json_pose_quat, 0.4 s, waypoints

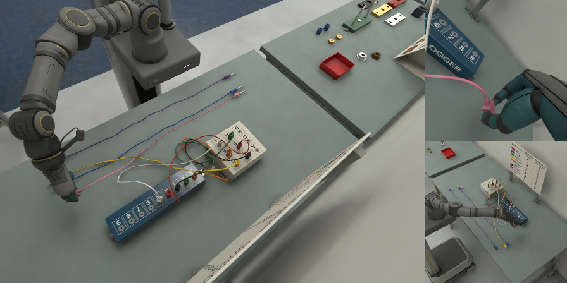R 477 -474 111, -2 -12 -99, 97 -22 1, 6, tips 13 27 104, 13 52 105, 5 38 53. Base. Camera 804 -329 747, -33 36 -87, 62 78 10
{"arm": {"position": [0.477, -0.474, 0.111], "rotation": [0.040, 0.781, 0.622, -0.044], "gripper": 0.006, "thumb": [0.013, 0.027, 0.104], "index": [0.013, 0.052, 0.105], "middle": [0.005, 0.038, 0.053]}, "base": [0.000, 0.000, 0.000]}

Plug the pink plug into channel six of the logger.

{"arm": {"position": [0.528, -0.433, 0.132], "rotation": [-0.077, 0.842, 0.515, 0.143], "gripper": 0.000, "thumb": [0.014, 0.034, 0.102], "index": [0.014, 0.045, 0.103], "middle": [0.005, 0.037, 0.053]}}
